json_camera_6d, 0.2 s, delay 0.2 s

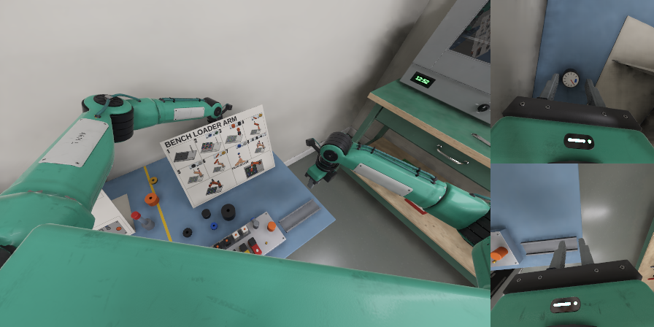R 266 75 695, 0 59 81, 82 -47 34, 26. L -113 -128 922, 14 49 86, 62 63 -47, 53. Base. Camera 716, 0 -59 -81
{"right": {"position": [0.266, 0.075, 0.695], "rotation": [-0.576, -0.660, 0.482, 0.817, -0.466, 0.339], "gripper": 0.026}, "left": {"position": [-0.113, -0.128, 0.922], "rotation": [0.769, -0.601, 0.218, 0.623, 0.629, -0.465], "gripper": 0.053}, "base": [0.000, 0.000, 0.000]}

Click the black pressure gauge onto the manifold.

{"right": {"position": [0.266, 0.075, 0.695], "rotation": [-0.576, -0.660, 0.482, 0.817, -0.466, 0.339], "gripper": 0.026}, "left": {"position": [-0.114, -0.125, 0.927], "rotation": [0.776, -0.595, 0.209, 0.613, 0.635, -0.470], "gripper": 0.053}, "base": [0.000, 0.000, 0.000]}
